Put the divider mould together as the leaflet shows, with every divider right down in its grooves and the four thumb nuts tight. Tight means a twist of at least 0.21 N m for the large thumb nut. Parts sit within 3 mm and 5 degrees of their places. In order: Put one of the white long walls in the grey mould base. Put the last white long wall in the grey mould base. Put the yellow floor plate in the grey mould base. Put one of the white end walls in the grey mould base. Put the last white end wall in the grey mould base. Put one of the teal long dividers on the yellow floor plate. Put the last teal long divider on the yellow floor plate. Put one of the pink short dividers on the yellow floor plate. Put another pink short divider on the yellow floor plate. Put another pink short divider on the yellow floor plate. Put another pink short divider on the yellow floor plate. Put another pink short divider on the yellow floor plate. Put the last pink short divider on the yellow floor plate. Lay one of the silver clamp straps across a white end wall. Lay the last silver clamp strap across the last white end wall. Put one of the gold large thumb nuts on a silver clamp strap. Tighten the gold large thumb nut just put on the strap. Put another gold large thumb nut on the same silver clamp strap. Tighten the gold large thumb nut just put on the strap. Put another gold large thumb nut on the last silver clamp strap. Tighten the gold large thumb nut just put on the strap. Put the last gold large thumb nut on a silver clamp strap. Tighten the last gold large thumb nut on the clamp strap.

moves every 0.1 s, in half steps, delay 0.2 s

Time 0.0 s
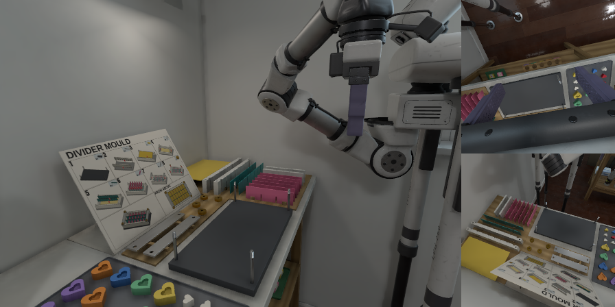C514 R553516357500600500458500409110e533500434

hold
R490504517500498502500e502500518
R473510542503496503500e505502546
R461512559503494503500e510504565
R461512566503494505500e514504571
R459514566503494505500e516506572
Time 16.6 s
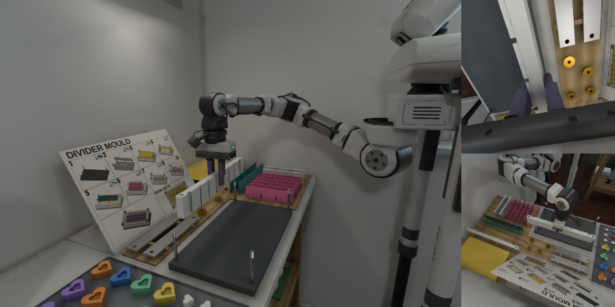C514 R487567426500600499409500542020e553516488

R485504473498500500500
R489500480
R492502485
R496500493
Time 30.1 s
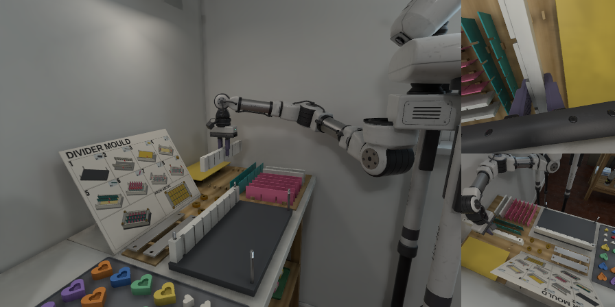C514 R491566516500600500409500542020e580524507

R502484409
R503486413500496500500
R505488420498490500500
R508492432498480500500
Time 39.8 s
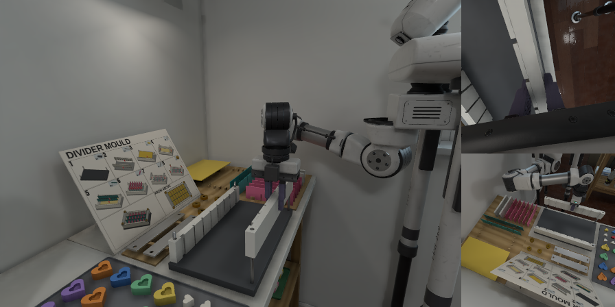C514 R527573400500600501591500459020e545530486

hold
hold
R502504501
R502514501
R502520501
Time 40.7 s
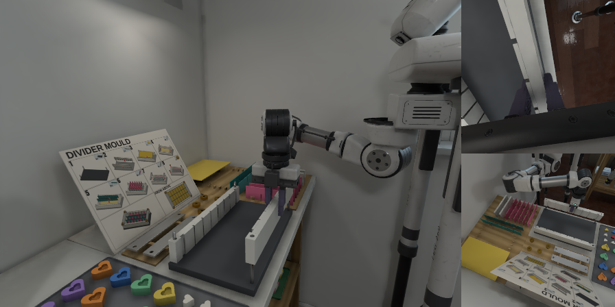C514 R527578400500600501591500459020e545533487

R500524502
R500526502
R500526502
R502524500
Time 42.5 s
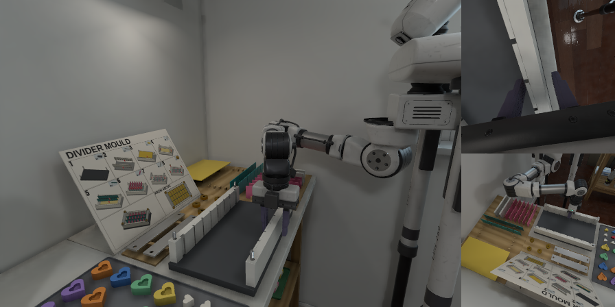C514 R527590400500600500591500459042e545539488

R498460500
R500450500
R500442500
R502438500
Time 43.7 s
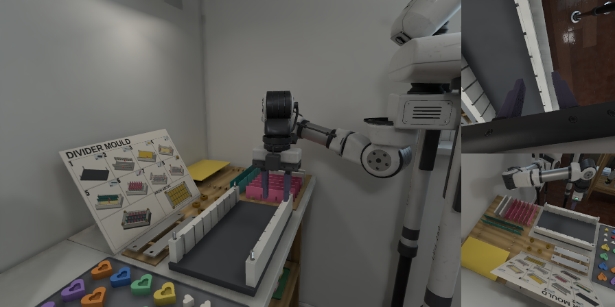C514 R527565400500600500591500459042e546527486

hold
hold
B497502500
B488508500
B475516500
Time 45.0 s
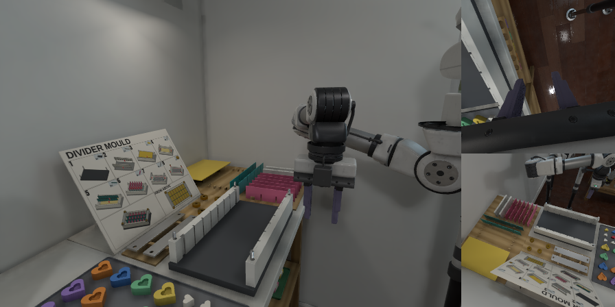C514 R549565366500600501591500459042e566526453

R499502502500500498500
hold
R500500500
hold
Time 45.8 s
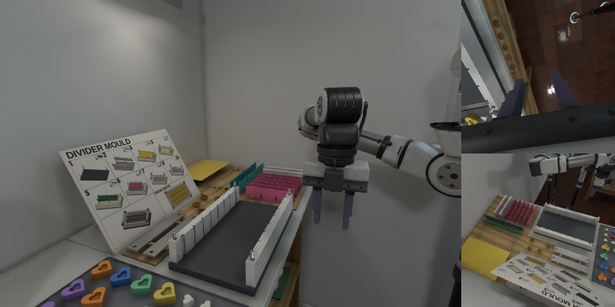C514 R549565365501600500591500459042e567527451

R491492515500516500500
R488490519500522500505
R487488524500528500500
R486488528500532500500
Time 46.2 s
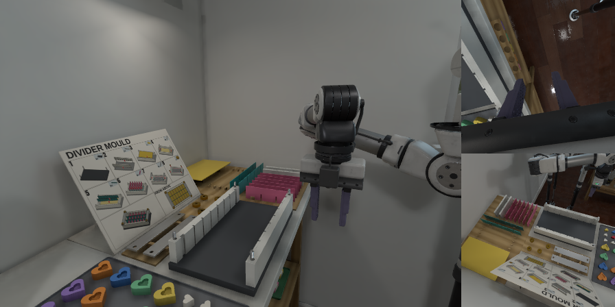C514 R548564368501600500586500449042e570525453

R483486529500536500500
R479484530500538500503
R481484530500538500500
R483482529500536500500
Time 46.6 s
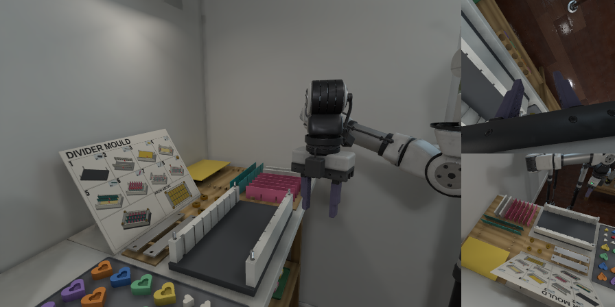C514 R544560374501600500568499427047e574523456

R483482529500536500500
R483482531500536500500
R483484531500538500500
R483482531500538500500
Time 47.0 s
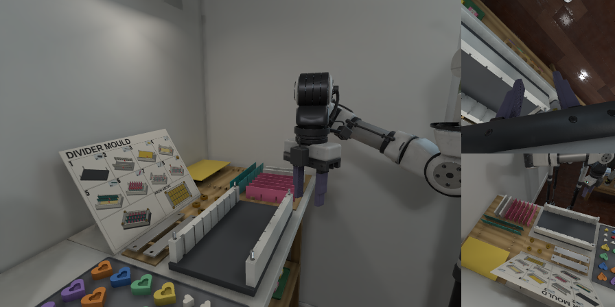C514 R541557380501600500550499413045e579520459

R483482531500536500500
R483482531500536500506
R483482531500536500500e524474506
R483480531502538500503
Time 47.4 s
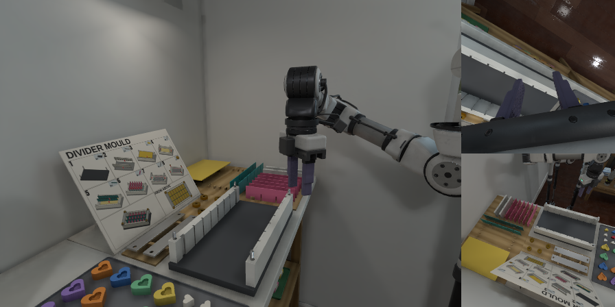C514 R537553386501600499525499403045e583517461

R485480533502538501500
R485482533500536502504
R485482531500536500500
R485484531500536500500
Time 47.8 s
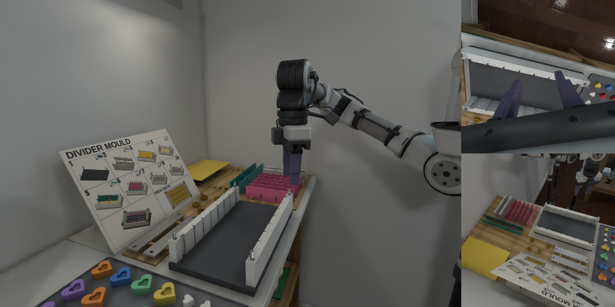C514 R534549393500600500499500400051e588512462

R484486529500534500500
R486486526500530500500
R487488524500526500500
R491490521500522500500
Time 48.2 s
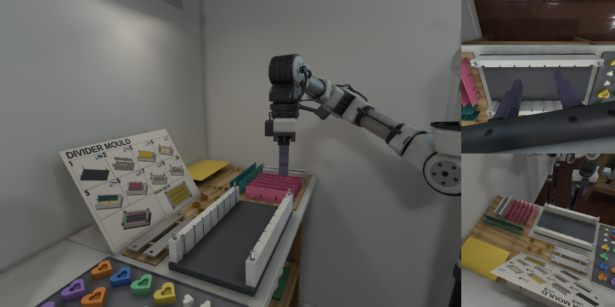C514 R531546399501600499475499403049e591509462

R492492516500518500504
R493494512500514500500
R494496508500510500497
R495498505500508500500
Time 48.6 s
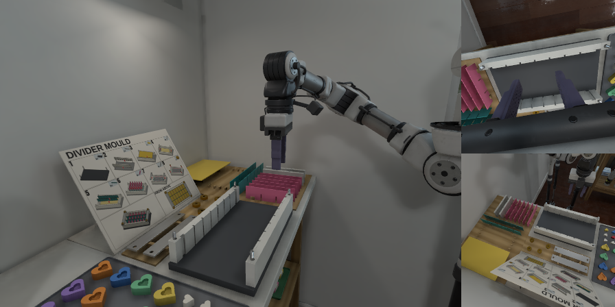C514 R529544402501600499462499408053e593508463

R499498502
R500500500500502500507
R500500500
hold
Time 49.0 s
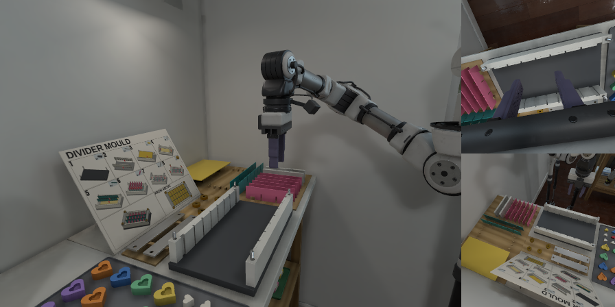C514 R528544403501600499458499409050e593507462

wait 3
R498500509500504500500
R496502517500510500500
R493502529500516500500
R490502535500522500500
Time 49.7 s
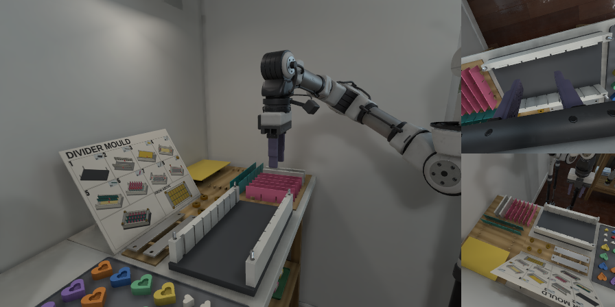C514 R528544404501600499455499411050e594507463

R487504547500528500500
R487506555500532502500
R486506559500534500500
R486504559500534500500
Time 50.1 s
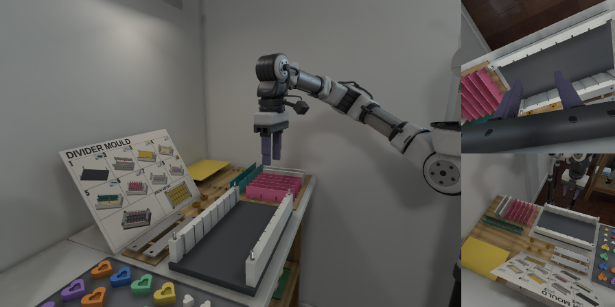C514 R526545413500600499439499421050e597507465

R486504559502536500500
R486506559502536500500
R486504561500536500500e519494503
R486504561500536500500
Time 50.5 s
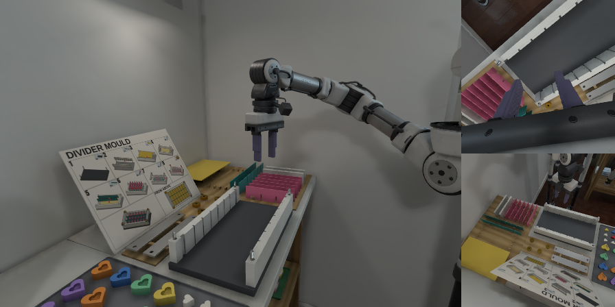C514 R523546426500600499421500438050e601507466

R486504559500536500500
R484506558500536500500
R485508557500536502500
R488508559500536502500
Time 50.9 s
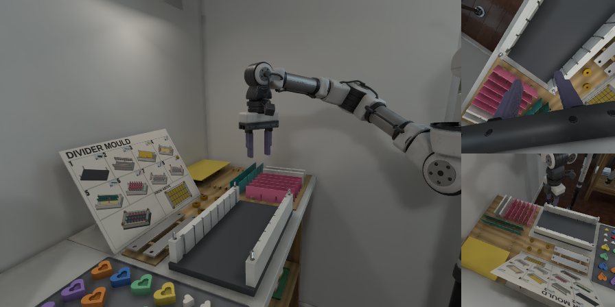C514 R519547438500600499408500461050e603507467

R488506559500536500500
R486504559502536500500
R484504560502536500500
R486506559500534500500
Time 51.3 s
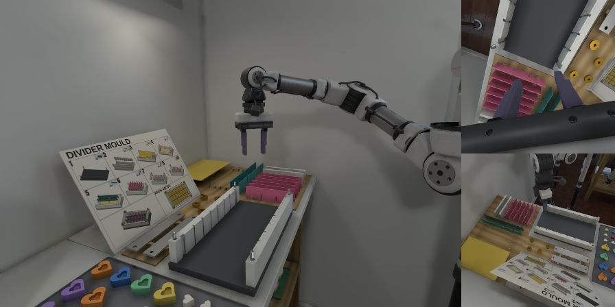C514 R517548450500600499401500486050e604507467

R486508561500534502500
R485510562501532506500
R483512564503526512500
R484518568507520519500e522532523
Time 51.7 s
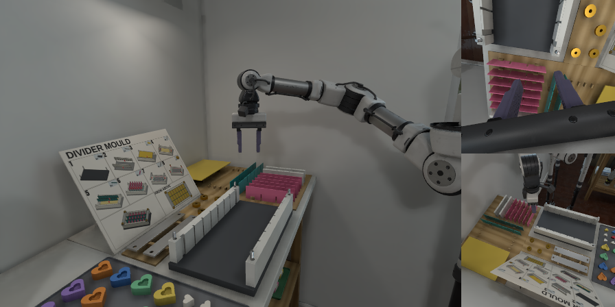C514 R513550463498600499401498510050e603508468

R484526576509516527500
R483530581510512532503
R482530583511510534500
R481526581511510534500
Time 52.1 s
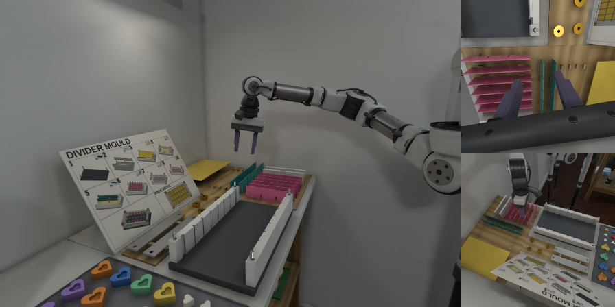C514 R510555478482598505404481522050e609515473

R484528582511510534495
R486528584511508534494
R486528584511510534500
R484528584511510534500
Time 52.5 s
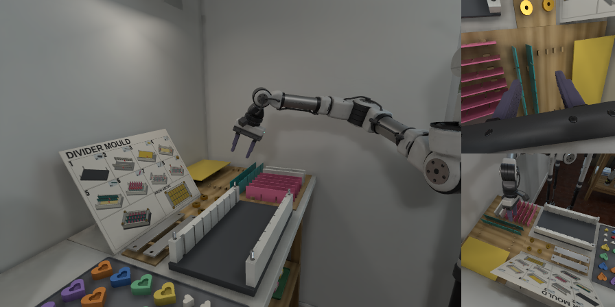C514 R506561495459590514414457526048e619523477

R482528585513510534500
R483526587512510532500
R481526581510510531500
R477528574509508529500
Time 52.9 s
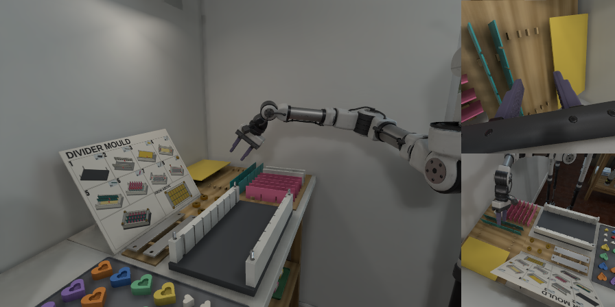C514 R503566513441577525428436527047e625532480

R472532561508506523500
R466536546506504515500
R464536530
R466534521
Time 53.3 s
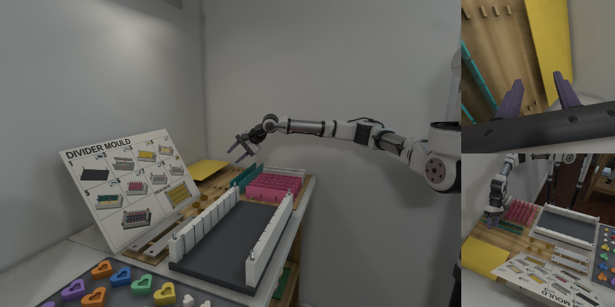C514 R497572526431565531441424527047e624542481

R473528515500500502500
R480526511
R487518507
R491510504
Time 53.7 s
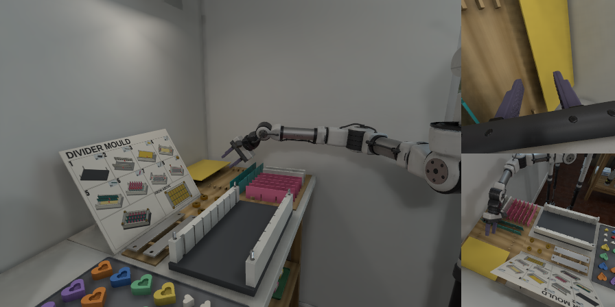C514 R491579530430564531442423527047e618546481

R494504501
hold
hold
R491506506501500504497
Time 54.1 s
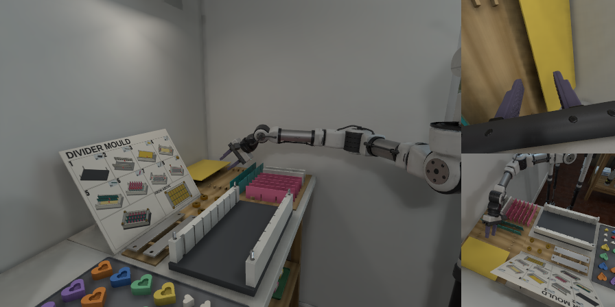C514 R490580530430564531442423527047e616546480

R482512511504500507493
R473518515504500509500
R467516517505500511491
R465518517505500511500
R467520517505500511500
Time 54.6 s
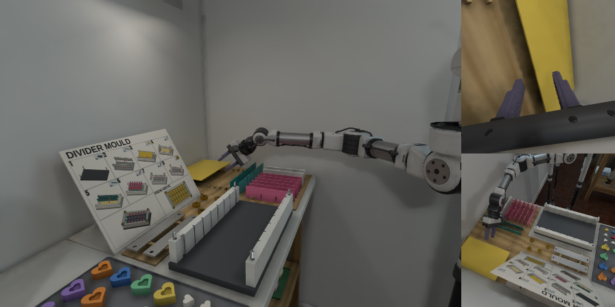C514 R486583532427560533446420525038e613550479

R468522514
R470522514
R472518513
R478516512
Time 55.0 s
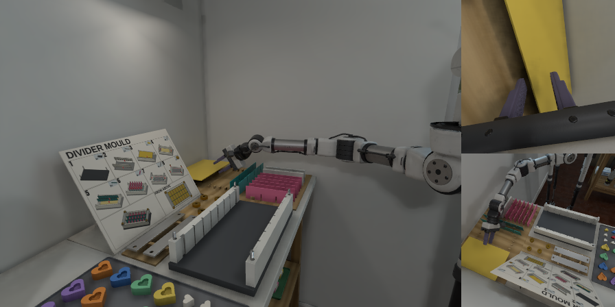C514 R479587536423554534451416523038e606554477

R484512508
R489506507
R495502503
hold
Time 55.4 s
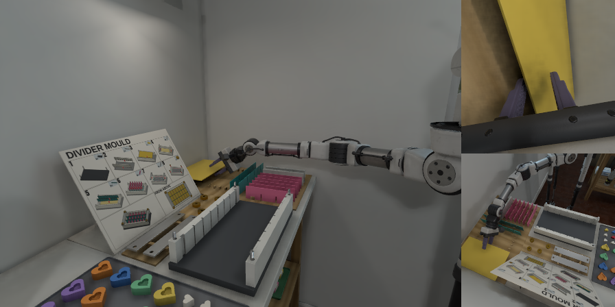C514 R475590538423555534451416523038e600556475

hold
R498494500502502501500
R496488501502502501497
R498488500502502501507
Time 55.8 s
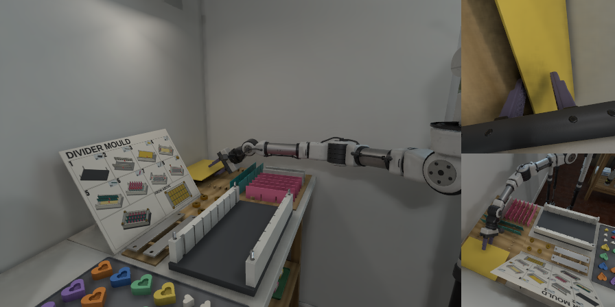C514 R475590538423554534451416523038e600556475

R498490500503500503490
R500490500504500507500
R502488500502500508492
R504484499504500507500
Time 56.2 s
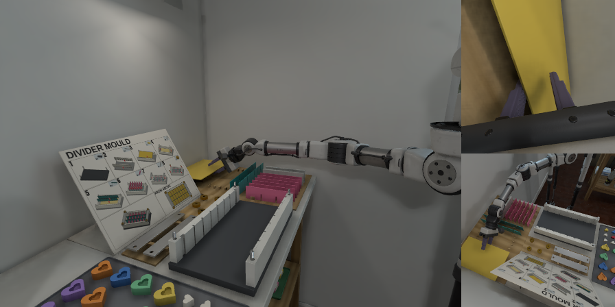C514 R474588538422552536453415521035e601555476

R500482500504500509488
R500482502504500509500
R500482500504500509484
R498480500504500509500
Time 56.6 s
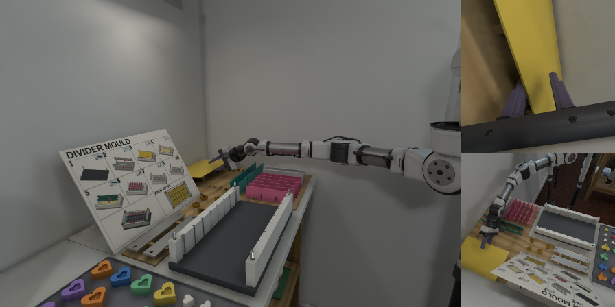C514 R474585538420546537458411519033e603556477

R498482500504500509496
R496484501504500509500
R498486500504500509500
R498488500504500507500
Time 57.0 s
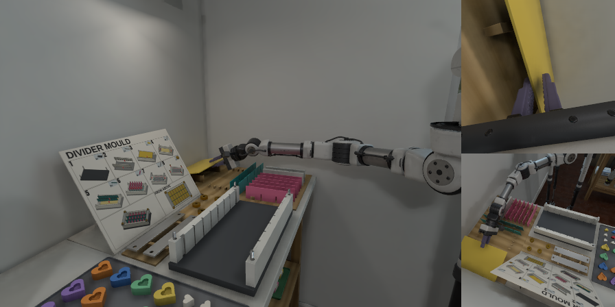C514 R474581538417540539464408517015e605556477

R498490500501500506497
R496492499501500504507
R498496500500500502496
hold
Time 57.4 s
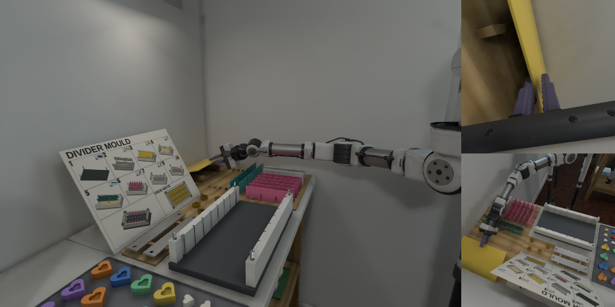C514 R474578538415535540469406515012e606557477

R500504502500500500488
R502506500
R502506500
hold
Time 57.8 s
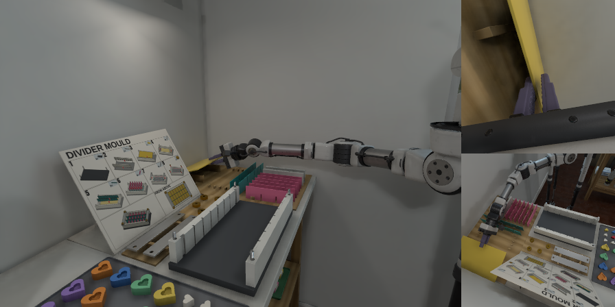C514 R474578539415534540469406514004e606557477

R502508500500500498500
hold
hold
R500504500
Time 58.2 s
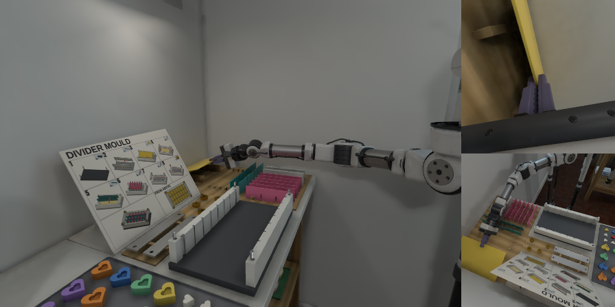C514 R474579538414532540471405513003e606559477

hold
hold
hold
R502494501
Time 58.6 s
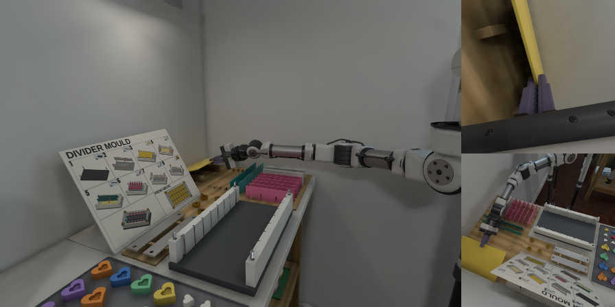C514 R474579539414532540471405514003e606558477

R502484501
R504474499
R501468498
R501466498500498502500
R503468497
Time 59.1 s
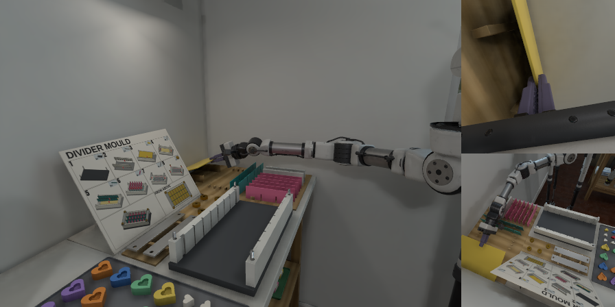C514 R474576538415535540468406515003e607555478

R503470497
R503470497500500502500
R502476500
R502484501
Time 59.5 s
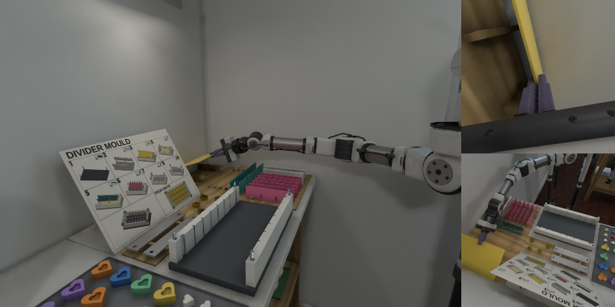C514 R475569538415535539469406514003e608552478

hold
hold
hold
R509490496
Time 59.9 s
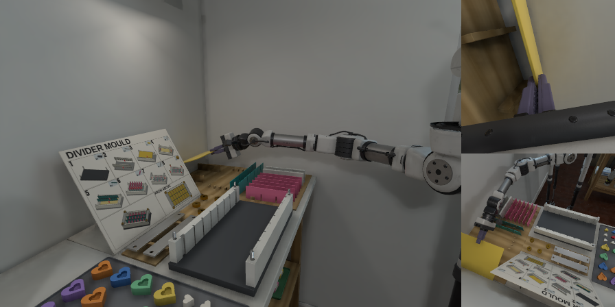C514 R475567538414534539469406514003e608551478

R520482489
R531470484
R536466479
R543466475
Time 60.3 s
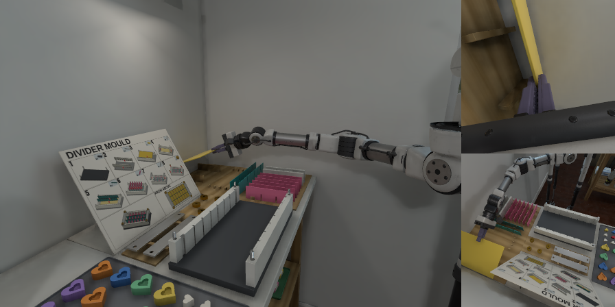C514 R479564536415534539469406514003e613550479

R550470471
R556476467500500500500
R555482464500500498500
R554488462497500497500
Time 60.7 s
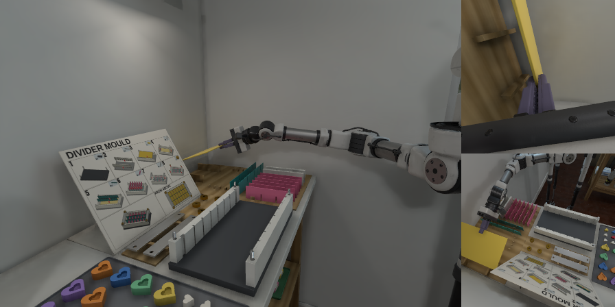C514 R489558530415534539469406514003e625549481

R554492462497498497500
R557492463
R557492463499500496500
R556494461
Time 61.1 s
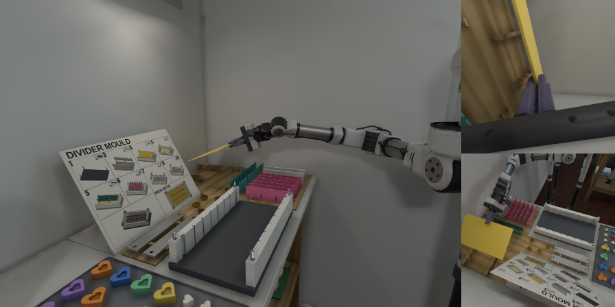C514 R500556522415537538467407516003e637548481

R556492459497500497500
R556494459497498497500
R551494458
R542496454500500498500
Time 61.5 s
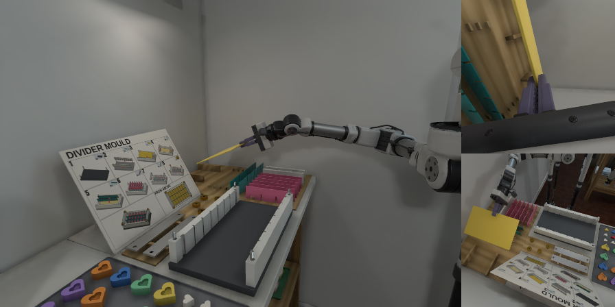C514 R512554514417540538464408517003e649547480

R530496447499500496500
R515496438
R508496432498500499500
R503498429
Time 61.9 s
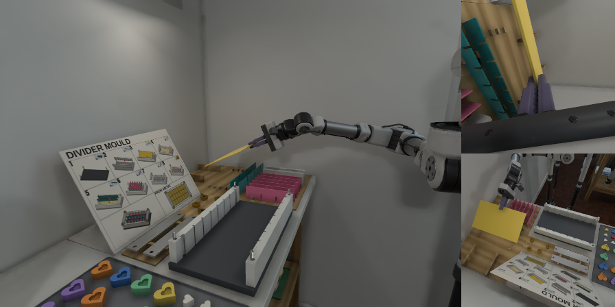C514 R519554504418543538461410518003e656546478

R503498429500500498500
R503498429500498498500
R503496429
R501496430
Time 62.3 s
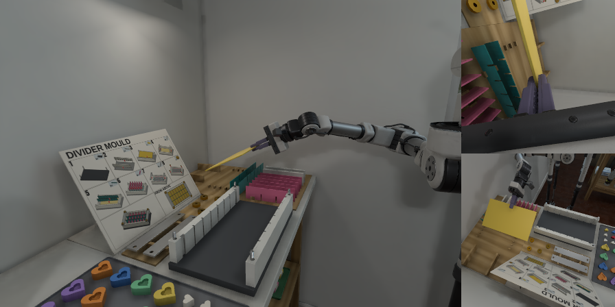C514 R520553487418544537460410519003e655546479

R497496429500500498500
R497496431
R499498430500500498500
R501500432
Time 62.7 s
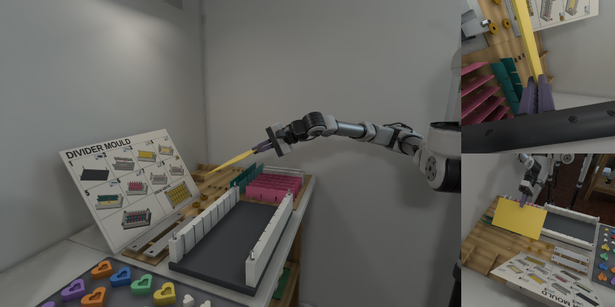C514 R519553474419546537459411519003e651544480

R501498430500500498500e472480505
R498498428
R496496427498498499500
R494496427
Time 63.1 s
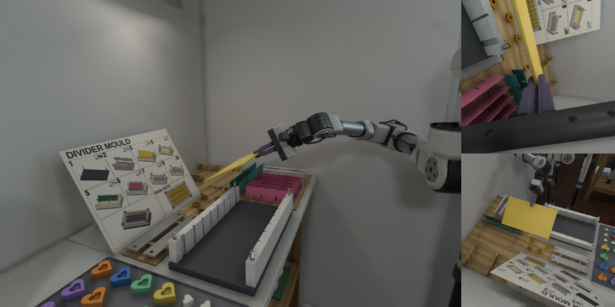C514 R520553460420547537457412520003e645540480

R497496429500500498500
R498496428
R498496428500500498500
R495496429
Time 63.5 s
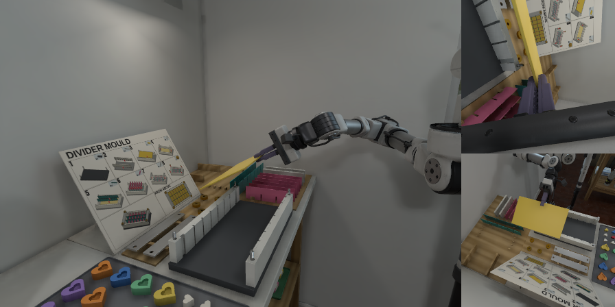C514 R519552443421549537456413521003e634536481

R493498432
R495500431
R499502432500498502500
R499502432
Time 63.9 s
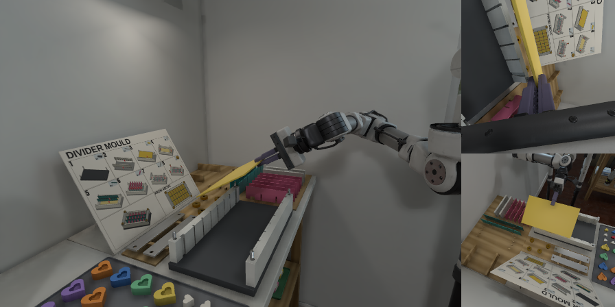C514 R518552431421549536455413521003e621531479

R498504433
R495506431
R493508432500498502500
R494510442
